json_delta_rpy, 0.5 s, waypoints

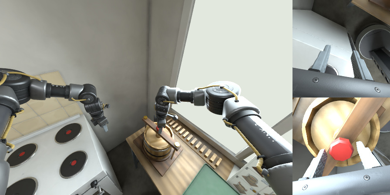R 552 -47 272, 0 0 -100, -100 -6 0, 64. L 500 331 293, 0 0 -100, -56 -83 0, 44. Base. Camera 136 8 862, 78 7 -62, 9 -100 0

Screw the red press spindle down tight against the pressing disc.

{"right": {"position": {"x": -58.7, "y": -23.2, "z": 67.0}}, "left": {"position": {"x": -0.2, "y": -0.2, "z": 0.1}}}
